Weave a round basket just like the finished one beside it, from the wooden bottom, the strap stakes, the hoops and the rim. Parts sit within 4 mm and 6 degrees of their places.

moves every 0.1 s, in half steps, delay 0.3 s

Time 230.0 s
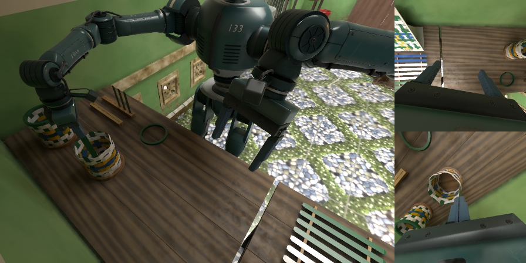C548 R410618347500600500545500411000e420562422 L519579304470592475436500577089e608542332

R500544500e501544498 L500544500e500544500
R500540500e501542498 L500540500e500542500
R500540500e500542500 L500538500e500540500
R499542502e500542500 L500540500e500540500
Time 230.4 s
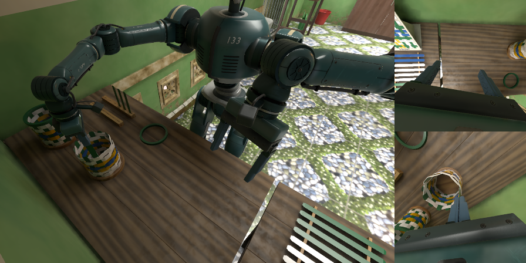C548 R410628347500600500545500411000e420572421 L519589304470592475436500577089e608552332

R499542502e500542500 L500542500e500542500
R500542500e501542498 L500544500e500544500
R500542500e501544498 L500542500e500544500
R500536500e501542498 L500536500e498542499
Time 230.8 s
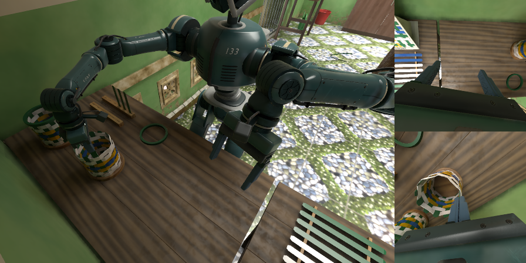C548 R410637347500600500545500411000e420581422 L519598304470592475436500577089e608561332

R500522500e501530498 L500522500e497530501
L500510500
hold
hold
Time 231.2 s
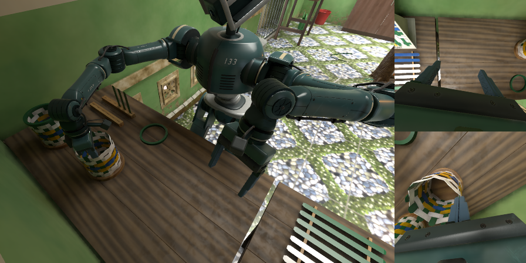C548 R410645347500600500545500411000e420590422 L519606304470592475436500577089e608570332

R500504500
hold
R500502500501500498515
hold
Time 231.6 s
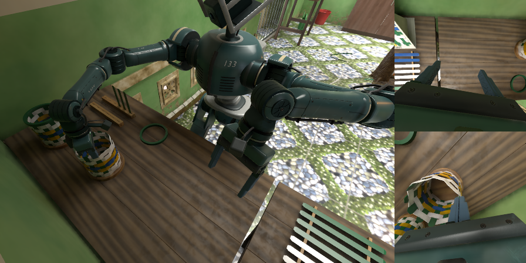C548 R410645347500600500545500411000e420591422 L519606304470592475436500577089e607572332

hold
hold
hold
hold
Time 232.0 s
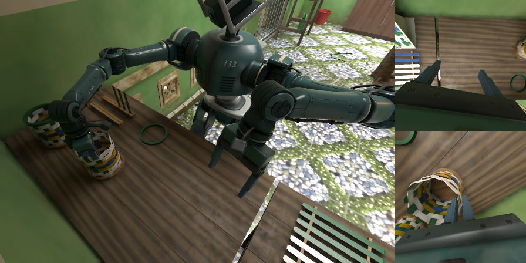C548 R410646347501600500545500411015e420592421 L519606303470592475436500577089e608572332

hold
R498476508500502500500
R496456522500506500504
R491462562499516502500
R484484599500528500500
R478496620500536500500
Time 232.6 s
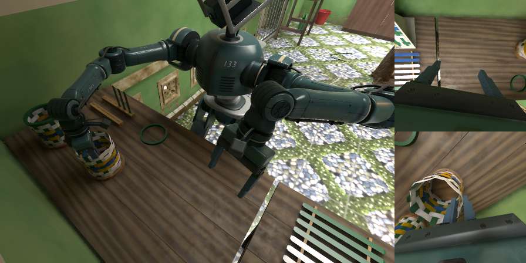C548 R410642348501600500544500410015e420591422 L519606303470592475436500577089e608572332

R479498623500536500500
R483500625501536498500
R483502625501536498500
R481502624503536499500
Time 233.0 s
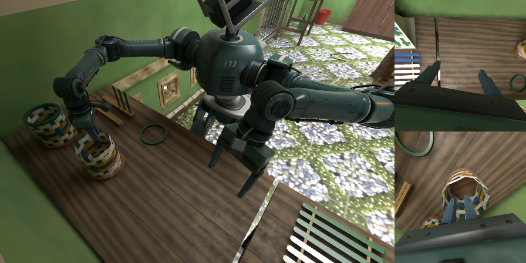C548 R406639369500600499525500403019e411588440 L519606304470592475436500577089e608572332

R480500626503536499500
R481500624501536498500
R479500623501536498504
R480498626501536498500
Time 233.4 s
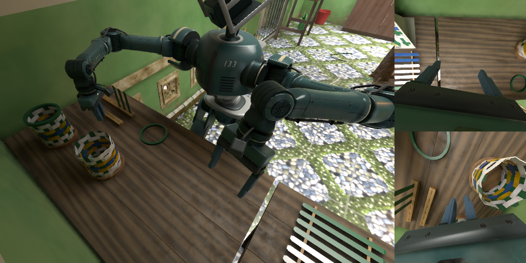C548 R402639395500600500499500400019e406590467 L519606304470592475436500577089e608572332

R480498626502536501500
R483498625502534501500
R481500624501534498500
R481500619501532498500
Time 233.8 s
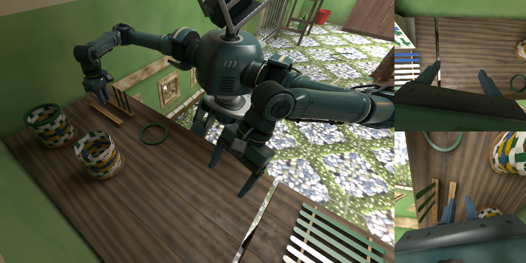C548 R398638421500600499473499404023e411593492 L519606303470592475436500577089e608572332

R482504613502530501500e561526573
R488512587502524501503
R491518556500518500500
R496514527
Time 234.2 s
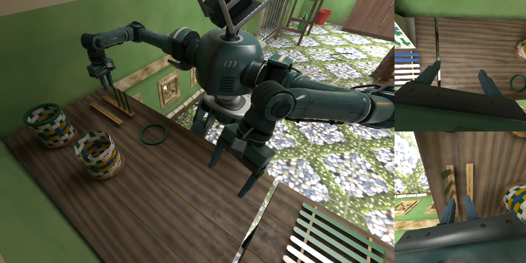C548 R394638447500600499450499413023e422598513 L519606304470592475436500577089e608572332

R499506506503502499496
hold
R498500499500500500500
hold
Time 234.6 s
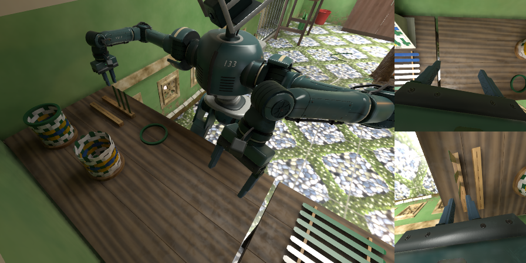C548 R393641457500600499441499419026e430601521 L519606304470592475436500577089e608572332

hold
hold
R501510498
R499520497
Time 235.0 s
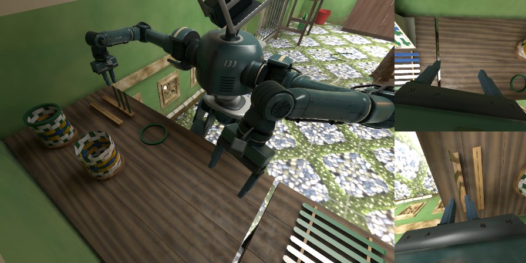C548 R392641457500600499441500419022e429601521 L519606304470592475436500577089e608572332

R499524497
R499520497
hold
hold
R500500500
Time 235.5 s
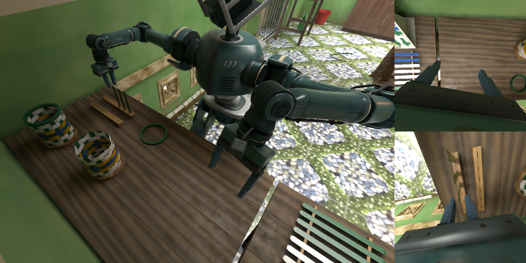C548 R392644457500600500441500419022e429601521 L519606303470592475436500577089e608572332

R500500500500500500478
hold
hold
hold
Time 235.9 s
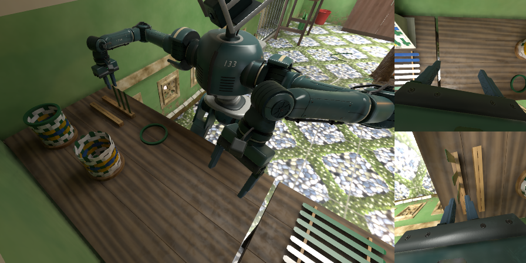C548 R392646457500600499441500419022e429601521 L519606303470592475436500577089e608572332

hold
hold
hold
hold
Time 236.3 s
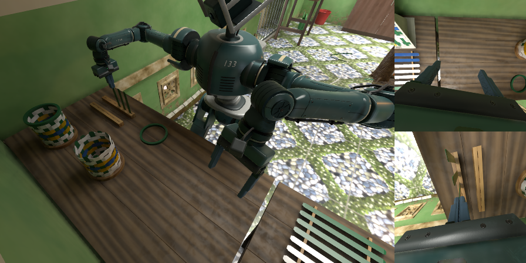C548 R392646457500600500441500419000e429601521 L519606303470592475436500577089e608572332

R500498500 L500498500
R500488500e500492500 L500488500e500488500
R500474500e500476500 L500474500e500474500
R500464500e500462500 L500462500e500462500
R500454500e500458500 L500454500e498458499
R500446500e498456499 L500448500e498454499
R500448500e500454500 L500448500e498452499
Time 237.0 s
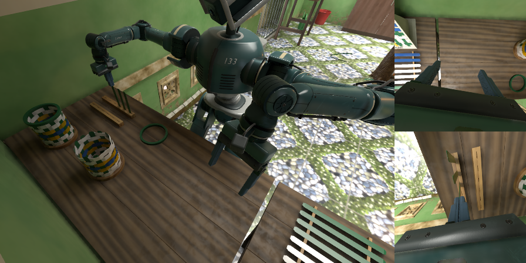C548 R392642456500600500441500419000e429599521 L519603303470592475436500577089e607569332

R500452500e500454500 L500452500e500454500
R500456500e500454500 L499454502e500454500
R500454500e500454500 L500454500e500454500
R500456500e500454500 L500456500e500454500
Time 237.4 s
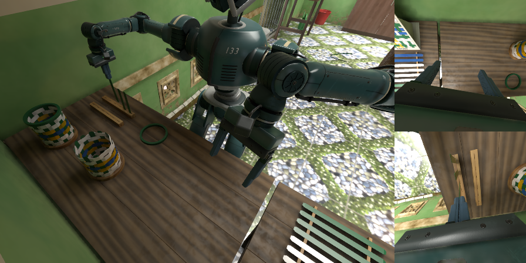C548 R392631456500600500441500419000e429590521 L519592303470592475436500577089e607560332

R500456500e500454500 L500456500e500454500
R500456500e500454500 L500456500e500454500
R500454500e500454500 L500456500e500454500
R500454500e500454500 L500456500e500454500
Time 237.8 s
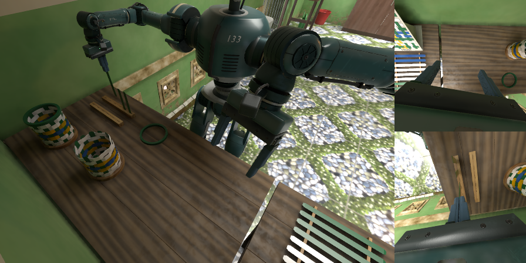C548 R392621456500600500441500419000e429580521 L519582304470592475436500577089e607550332

R500458500e500454500 L500458500e500456500
R500466500e502456501 L500464500e502460501
R500478500e502468501 L500476500e503470499
R500490500e500484500
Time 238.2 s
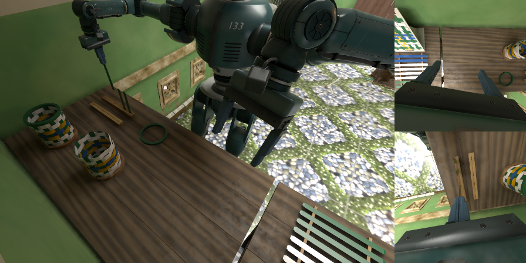C548 R392611456500600500441500419000e429570521 L519572304470592475436500577089e607540332

hold
hold
hold
hold
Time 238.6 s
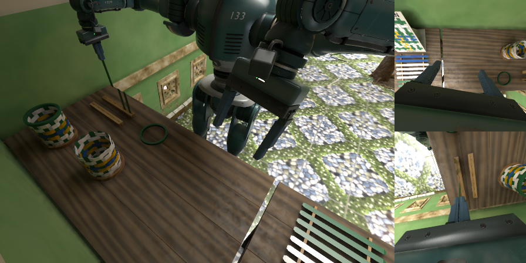C548 R392608457500600500441500419000e429563521 L519568304470592475436500577089e608533332

R502476492500512500500
R504456478500526500500
R512464442500538500500
R521486404500544500500
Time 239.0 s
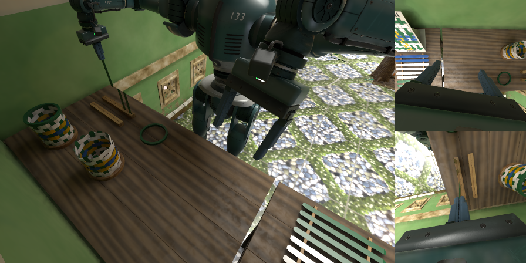C548 R392607456500600500441500420000e429563521 L519568304470592475436500577089e607534332

R524498383500546500500
R526502380500548500500
R530500377500550500500
R530500377500548500500
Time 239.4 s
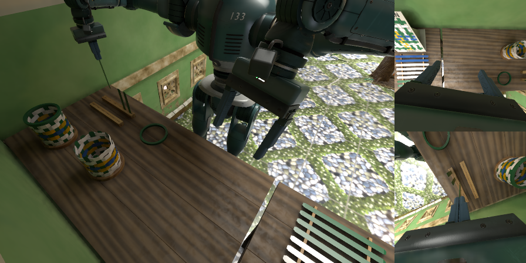C548 R395601442500600500420500439000e422560513 L519568304470592475436500577089e607534332

R527498378497548501500e464472390
R526498380497548501500
R527496382497548501500
R528498380500548500500
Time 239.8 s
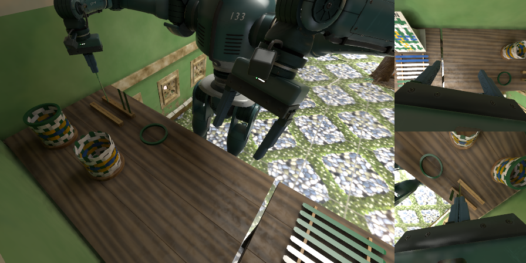C548 R402601415500600500404500471000e411555492 L519568304470592475436500577089e607534332

R528500380500550500500
R528500380499550502500
R529500379497548501500
R526500380497548501500
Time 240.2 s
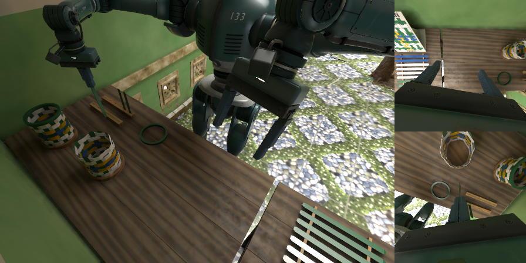C548 R407601390500600500400500506000e407551468 L519568304470592475436500577089e607534332

R524502388500544500500
R522506406500538500500
R513518440499526502500
R506524469e514504476
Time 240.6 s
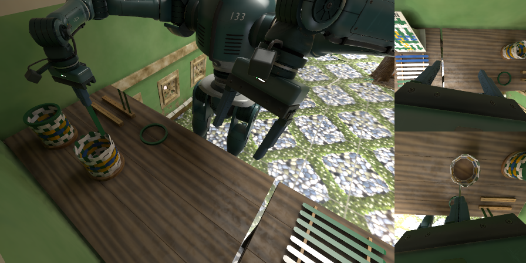C548 R413601364500600500409500541000e410549442 L519568304470592475436500577089e607534332

R500518491497504501500
hold
hold
hold
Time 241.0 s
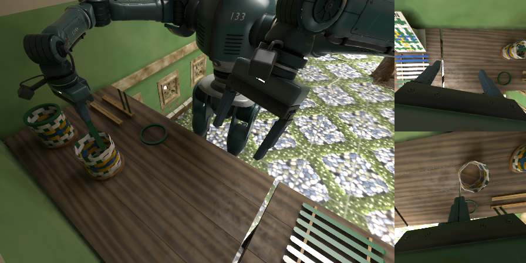C548 R416605353499600501416499554000e417550428 L519568304470592475436500577089e607534332

R496502500
R495504502
hold
R500502500
hold
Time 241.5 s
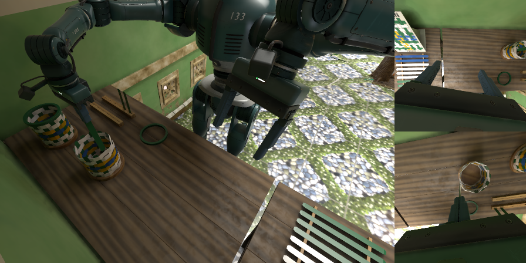C548 R416605353499600500416500555000e416550428 L519568304470592475436500577089e607534332

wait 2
R500502500
R500504500
R500504500
hold
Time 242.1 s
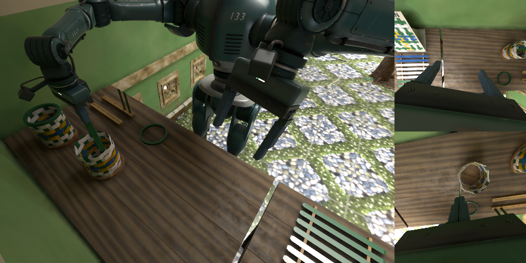C548 R416606353499600500416499555000e416550428 L519568304470592475436500577089e607534332

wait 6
R501502498
R501506498
hold
hold
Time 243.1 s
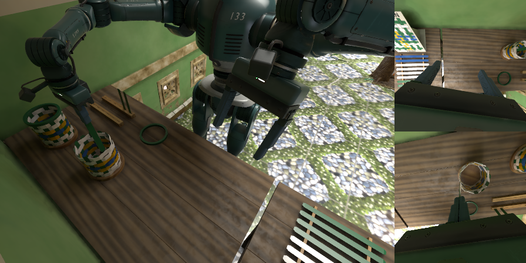C548 R416607353499600500416499555000e416551428 L519568304470592475436500577089e607534332

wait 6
R500502500 L500502500
R500510500e501510498 L500512500e500510500
R500524500e501522498 L500524500e500524500
R500538500e501536498 L500536500e500536500
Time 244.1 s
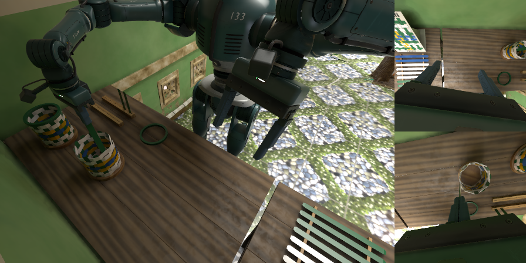C548 R416607353499600500416499555000e416551428 L519568304470592475436500577089e607534332

R500546500e500542500 L500546500e502542501
R500552500e500548500 L500554500e502546501
R500550500e500548500 L500550500e500548500
R500548500e500546500 L500546500e501548498
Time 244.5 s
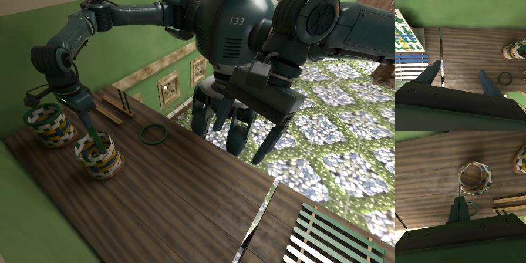C548 R416612353499600500416499555000e416555428 L519573304470592475436500577089e608538332

R500540500e500542500 L500540500e500542500
R500538500e500540500 L500540500e500540500
R500540500e500540500 L500540500e500540500
R500542500e500542500 L500542500e500542500
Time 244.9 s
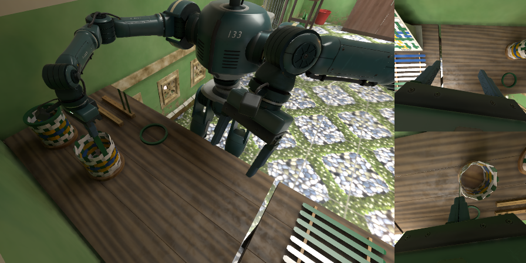C548 R416623353499600500416499555000e416566428 L519584304470592475436500577089e608548332

R500540500e500542500 L500540500e500540500
R500538500e500540500 L500538500e500540500
R500540500e500538500 L500540500e500540500
R500540500e500540500 L500540500e500540500
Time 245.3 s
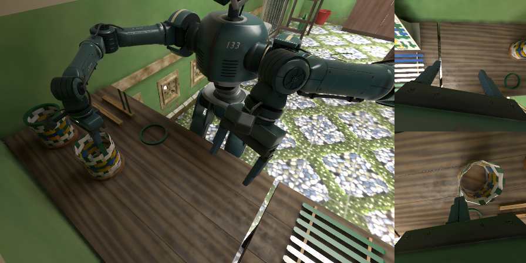C548 R416632353499600500416500555000e416574428 L519593304470592475436500577089e608557332

R500540500e500540500 L500540500e500540500
R500534500e500536500 L500532500e499538502
R500522500e500528500 L500522500e497530501
hold
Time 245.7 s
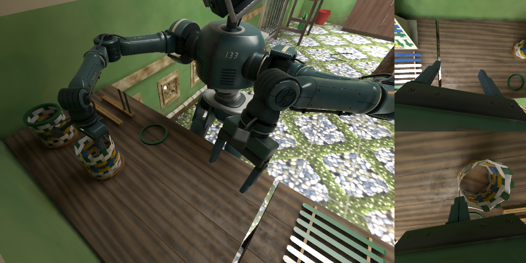C548 R416640353499600500416499555000e416583428 L519601304470592475436500577089e608566332

hold
hold
hold
hold
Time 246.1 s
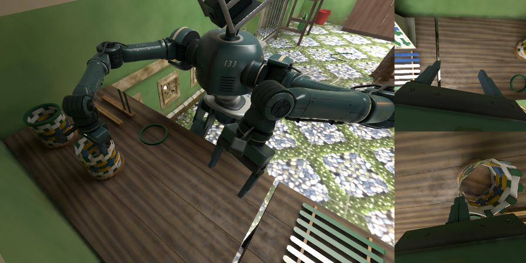C548 R416645353499600500416499555000e416589428 L519606304470592475436500577089e607572332

R500500500500500500515
hold
hold
hold
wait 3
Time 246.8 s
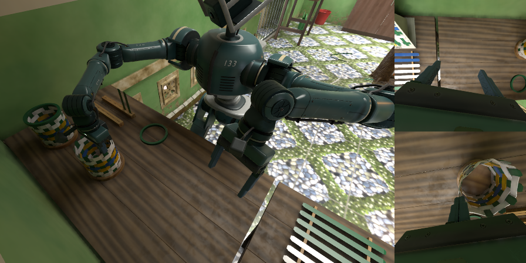C548 R416645353499600500416499555000e416589428 L519606304470592475436500577089e608572332

hold
hold
hold
R498478510500496500500
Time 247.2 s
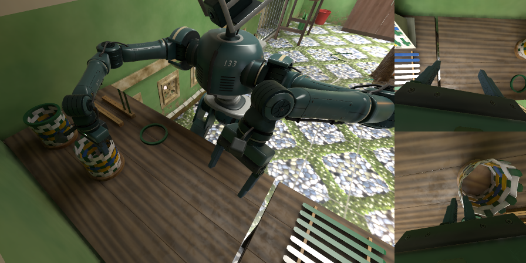C548 R416645353499600500416500555015e416589428 L519606304470592475436500577089e608572332

R497458525500490500504
R491462562500474500500
R483482601500456500500
R480494621500446500500
R481498624501444498500
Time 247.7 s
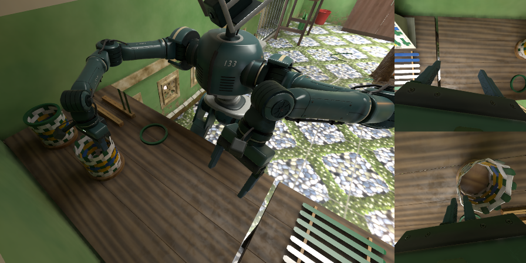C548 R415641355499600500414500552019e415587430 L519606303470592475436500577089e608572332

R483498625503444499500
R484500623503444499500
R483500625501444498500
R482500627501444498500
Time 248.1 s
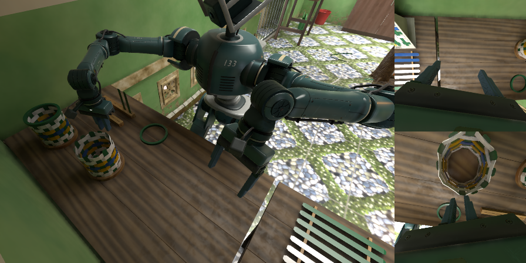C548 R412638378499600499402499518019e408587454 L519606304470592475436500577089e608572332

R483500625502444501500
R483500625502444501505
R483500625503444499500
R480500626501444498500
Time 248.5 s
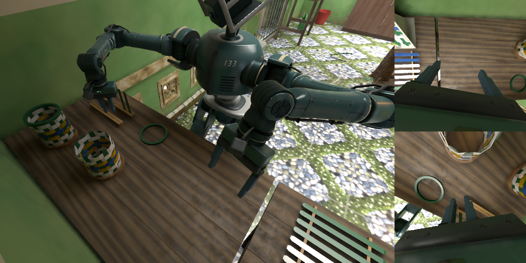C548 R408638404500600499402500478019e408590480 L519606304470592475436500577089e608572332

R481502624500448500500
R483504616502452501500
R488512585503462499500e551526560
R492518554503472499503
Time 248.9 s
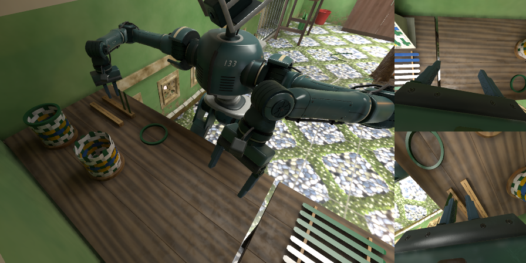C548 R404638430500600499419499441024e416595504 L519606304470592475436500577089e608572332

R495514524
R498506508502496501495
R500502500500500500500
R500500500
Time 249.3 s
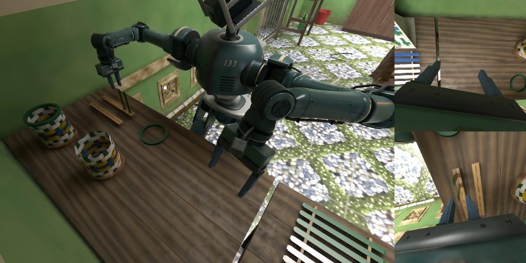C548 R402640449500600499439499420027e427601519 L519606304470592475436500577089e608572332

hold
hold
hold
R499512497
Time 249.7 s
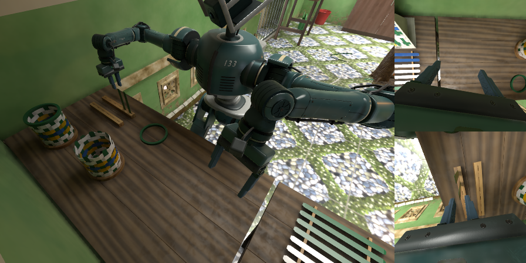C548 R402641450500600499441500419022e428601519 L519606304470592475436500577089e608572332

R499522497
R498524499
R498520499
R498512499
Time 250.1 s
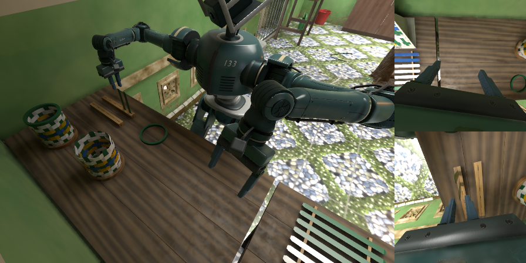C548 R402642450500600499441500419022e428601519 L519606304470592475436500577089e608572332

hold
hold
R500500500500500500478
hold
